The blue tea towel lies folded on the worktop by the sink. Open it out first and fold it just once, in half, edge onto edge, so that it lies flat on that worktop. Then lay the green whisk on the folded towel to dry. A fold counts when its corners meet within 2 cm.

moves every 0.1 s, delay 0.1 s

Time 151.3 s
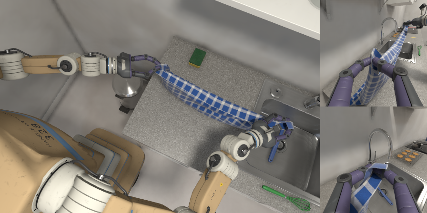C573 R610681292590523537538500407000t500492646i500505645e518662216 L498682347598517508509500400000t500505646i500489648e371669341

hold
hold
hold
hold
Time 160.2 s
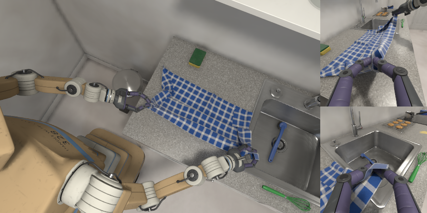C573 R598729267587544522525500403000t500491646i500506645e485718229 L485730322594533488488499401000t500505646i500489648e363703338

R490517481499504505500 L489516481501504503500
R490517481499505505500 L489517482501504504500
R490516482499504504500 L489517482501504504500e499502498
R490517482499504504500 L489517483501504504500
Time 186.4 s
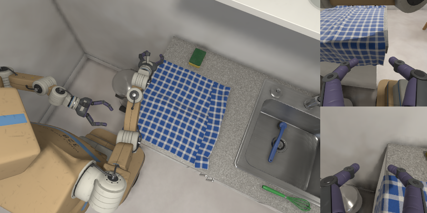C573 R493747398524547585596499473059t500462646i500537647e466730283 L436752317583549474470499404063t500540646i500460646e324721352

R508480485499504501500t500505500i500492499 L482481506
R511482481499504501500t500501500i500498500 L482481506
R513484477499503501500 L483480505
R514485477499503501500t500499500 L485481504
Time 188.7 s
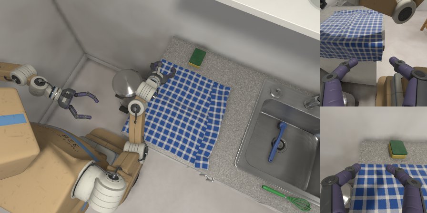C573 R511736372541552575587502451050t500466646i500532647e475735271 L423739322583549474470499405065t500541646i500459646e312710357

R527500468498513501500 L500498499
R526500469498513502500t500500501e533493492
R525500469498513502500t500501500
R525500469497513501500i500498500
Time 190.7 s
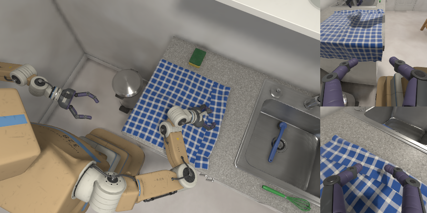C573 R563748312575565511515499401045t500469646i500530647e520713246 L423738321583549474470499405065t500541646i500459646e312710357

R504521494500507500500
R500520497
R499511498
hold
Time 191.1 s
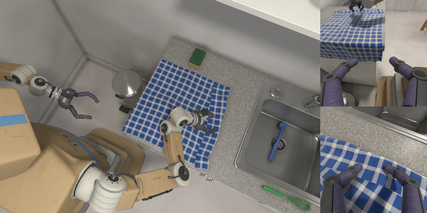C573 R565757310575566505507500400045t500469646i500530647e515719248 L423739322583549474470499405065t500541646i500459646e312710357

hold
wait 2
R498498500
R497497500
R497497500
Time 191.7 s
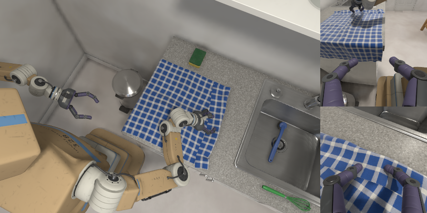C573 R565758310576565505507500400045t500469646i500530647e514720248 L423739322583549474470499405065t500541646i500459646e312710357

hold
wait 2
R499499499
R499500499
hold
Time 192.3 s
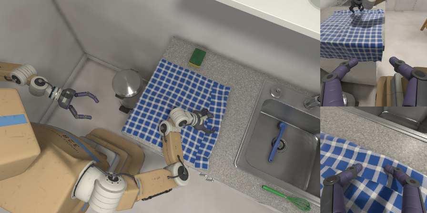C573 R565758310576565505507500400045t500469646i500530647e514720248 L423739322583549474470499405065t500541646i500459646e312710357

R498500500
R498500500
R498500499
R499500499
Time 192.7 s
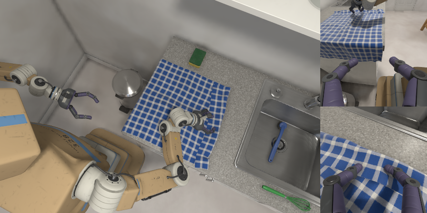C573 R565758310576565505507500400045t500469646i500530647e514721248 L423739322583549474470499405065t500541646i500459646e312710357

R499500499
R499500499
R499500499
hold
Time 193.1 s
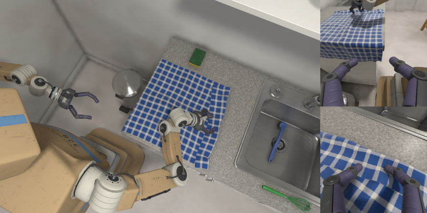C573 R565759310576565505507500400045t500469646i500530647e513721248 L423738322583549474470499405065t500541646i500459646e312710357

hold
Ri500501500
hold
R499500499
hold
Rt500503500i500497500
Ri500495499
Rt500506499i500490498
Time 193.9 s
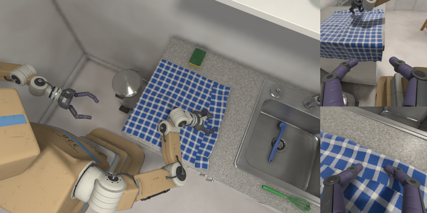C573 R565759310576565505507500400044t500470646i500530647e513722248 L423738322583549474470499405065t500541646i500459646e312710357

Rt500509498i500486497
Rt500509498i500488497
R499500499t500508498i500491498
Rt500507499i500493499
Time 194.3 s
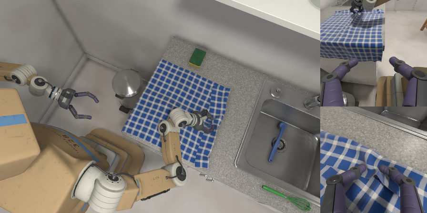C573 R565760310576565505507500400021t500479644i500516643e513722248 L423738322583549474470499405065t500541646i500459646e312710357

Rt500505500i500496500
R499500498t500502501i500500501
hold
Ri500502502
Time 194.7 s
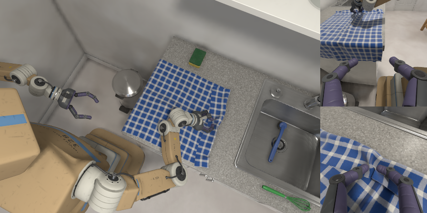C573 R565760310576565505507500400015t500482644i500513644e513722248 L423738322583549474470499405065t500541646i500459646e312710357

Rt500500501i500503502
Rt500498501i500504502
Rt500501501i500498500
Rt500504499i500492498
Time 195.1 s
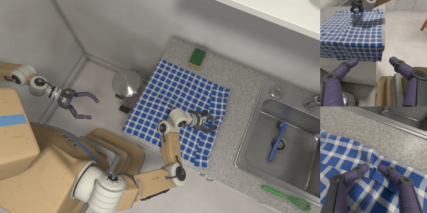C573 R565760310576565505507500400018t500482645i500516646e513722248 L423738322583549474470499405065t500541646i500459646e312710357

Rt500507498i500489496
Rt500507498i500490497
R499500498t500506499
Ri500494498
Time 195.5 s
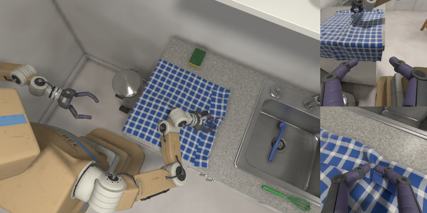C573 R565760310576565505507500400008t500485644i500509644e513722248 L423739322583549474470499405065t500541646i500459646e312710357

Rt500506499i500493498
Rt500506498
Rt500506498i500492497
Rt500506498
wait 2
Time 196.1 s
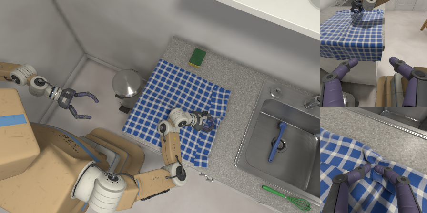C573 R565759310576565505507500400006t500486645i500509644e513722248 L423738322583549474470499405065t500541646i500459646e312710357

Rt500506498
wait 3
R500494499
R501489498
R504486497
R504486497t500504499i500494498
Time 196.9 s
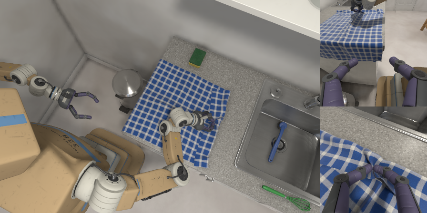C573 R565757310576565505507500400000t500489644i500506643e514720248 L423739322583549474470499405065t500541646i500459646e312710357

R505488496500500499500
R507491495
R508494495500500499500t500505498i500493497
R510496494500500498500
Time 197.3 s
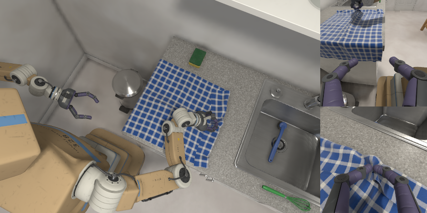C573 R569753308576565505507499400000t500490644i500506644e516719247 L423738322583549474470499405065t500541646i500459646e312710357

R512496493
R515497492500500498500
R517497491
R518498491500500498500
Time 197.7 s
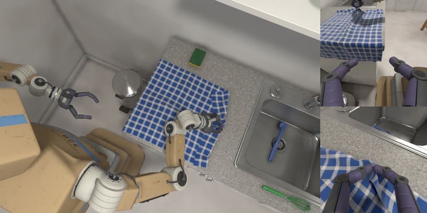C573 R574753306577563505507499400000t500490644i500506644e513722245 L423738322583549474470499405065t500541646i500459646e312710357

R520498490
R521499489500500498500
R517499490501500498500
R513498492501500498500
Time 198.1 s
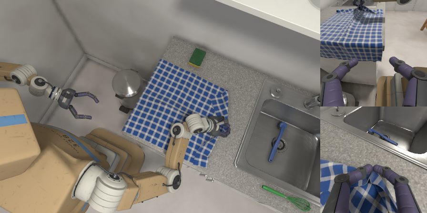C573 R583753302578562505507499400000t500490644i500506644e508727245 L423738322583549474470499405065t500541646i500459646e312710357

R506498495
hold
hold
Ri500495498
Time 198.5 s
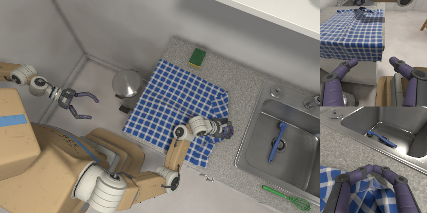C573 R586753300579561505507500400000t500492643i500504643e506728244 L423738321583549474470499405065t500541646i500459646e312710357

Rt500499503i500502504
hold
Rt500501502i500500503
Rt500505500
Rt500503499i500496498
R499498499t500506497i500490495
Rt500509496i500485493
hold
R497496501500497500500t500506497i500491495
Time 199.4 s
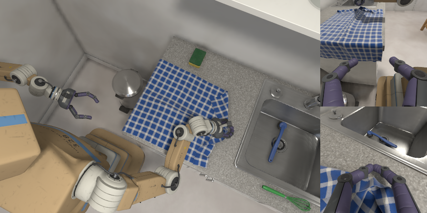C573 R586753300579561505507500400000t500493646i500504646e506728244 L423738321583549474470499405065t500541646i500459646e312710357

R495495503500493499500t500500499i500501498
R493493505500488499500t500489500i500513500
R492492507501485499500t500495500i500507500
R491492506501484498500t500485501i500517501
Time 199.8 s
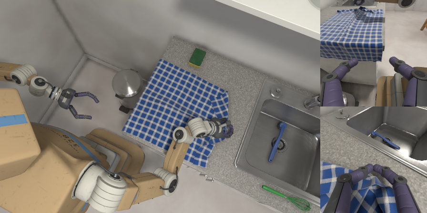C573 R584751302578560515519499402006t500488646i500510646e501733242 L423739321583549474470499405065t500541646i500459646e312710357

R491494505501484498500t500495500i500507500e474516498
R491495505501483498500t500485500i500516500
R491496506501483498500t500496500i500505500
R491497507500483498500t500488500i500512500
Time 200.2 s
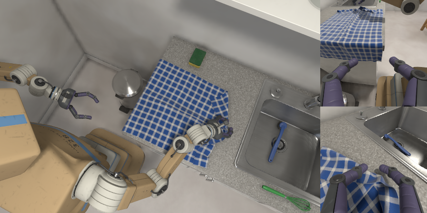C573 R581749305574558533541500409032t500475646i500524646e490739243 L423739321583549474470499405065t500541646i500459646e312710357

R490498508500483498500t500495500i500505500
R489500509500483498500t500493500i500508500
R489502509500483499500
R490503509500483499500e503496513 L499499499
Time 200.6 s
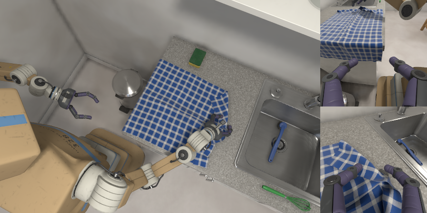C573 R577749309566557550561498421048t500467646i500532646e484740250 L423738322583549474470499405065t500541646i500459646e312710357

R490505508500482499500t500498500i500502500
R493507505500483499500
R495510503500486500500
R498515501500491500500
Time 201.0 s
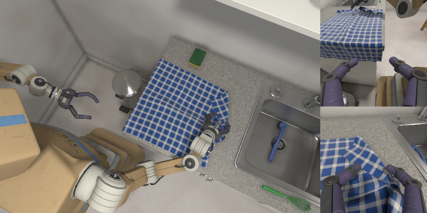C573 R574752312555556562576497435052t500465646i500534646e486739252 L423739322583549474470499405065t500541646i500459646e312710357

R499517500
R499512499
hold
hold
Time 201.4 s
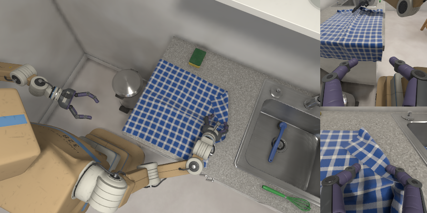C573 R574758313550556566581497442053t500465646i500534646e488739250 L423739321583549474470499405065t500541646i500459646e312710357

hold
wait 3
R499500500
hold
R499501499
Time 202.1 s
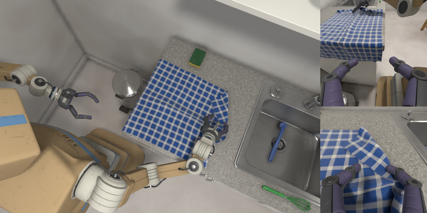C573 R574758313550556566581497442053t500465646i500534646e488739250 L423739321583549474470499405065t500541646i500459646e312710357

R499501499
R499501499
hold
R498501499
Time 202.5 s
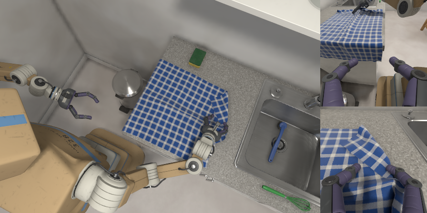C573 R574759313550556566581497442053t500465646i500534646e487739249 L423739321583549474470499405065t500541646i500459646e312710357

hold
hold
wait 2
Rt500503500i500496500
Rt500508498i500488498
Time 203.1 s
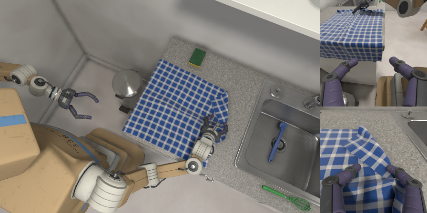C573 R573759313550555567581497441052t500465646i500534646e487739249 L423739322583549474470499405065t500541646i500459646e312710357

R499500499t500514497i500481496
Rt500515497i500481495
R500500499500500500500t500513497i500484496
Rt500508499i500492499
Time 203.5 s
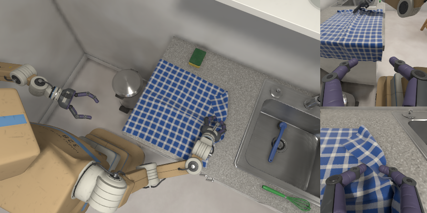C573 R573760313550556566581497442017t500481643i500514642e487739249 L423739322583549474470499405065t500541646i500459646e312710357

Rt500503501i500499502
R499499499i500503503
R499500499t500499502
Ri500503502
hold
R500501500
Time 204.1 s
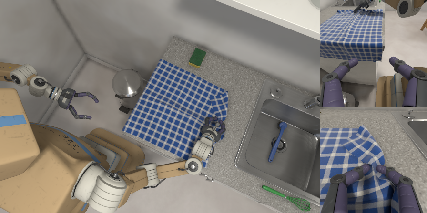C573 R573760313550555567581497442014t500484644i500514645e487739249 L423739321583549474470499405065t500541646i500459646e312710357

Rt500498501i500503501
Rt500495501i500506501
R500500500t500492502i500509502
Rt500491502i500509501
Rt500491502i500508501
Rt500491502i500506501
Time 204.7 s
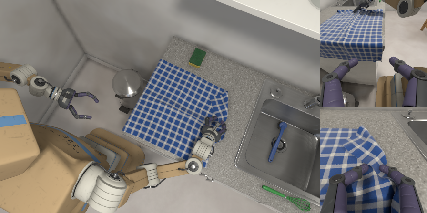C573 R574760313550555567581497441024t500481645i500521646e487739249 L423739322583549474470499405065t500541646i500459646e312710357

Rt500492502i500505501
Rt500492502
Rt500500501i500496499
R498500500t500507498i500487496
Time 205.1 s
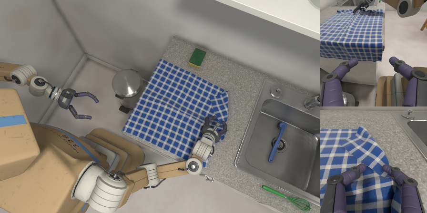C573 R574760313550555567581497441033t500476646i500526647e487739249 L423739321583549474470499405065t500541646i500459646e312710357

Rt500512497i500480494
Rt500513496i500482494
Rt500510497i500487496
Rt500508498i500491498
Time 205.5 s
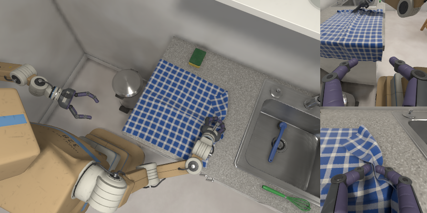C573 R573760313550556567581497442004t500487643i500508641e487739249 L423739322583549474470499405065t500541646i500459646e312710357

R499499499t500505500i500496500
R499500499t500503500i500500501
Rt500501501i500501502
Ri500502502
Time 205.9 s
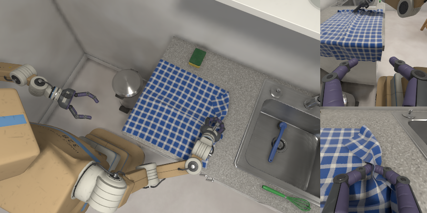C573 R573760313550555567581497442001t500489644i500507643e487739249 L423739321583549474470499405065t500541646i500459646e312710357

Rt500501500i500500501
Rt500501501i500501501
Rt500504499i500496498
Rt500508497i500489495
Rt500510496i500487494
hold
hold
hold
R500500499
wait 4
R500498499
R500496498
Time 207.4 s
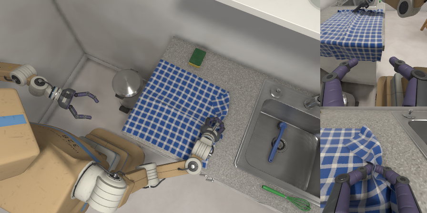C573 R573760313550555567581497442000t500491644i500507644e487739249 L423739322583549474470499405065t500541646i500459646e312710357

R501494498
R501492498t500506498i500492497
R501492498t500502499i500497499
R501492497t500503499
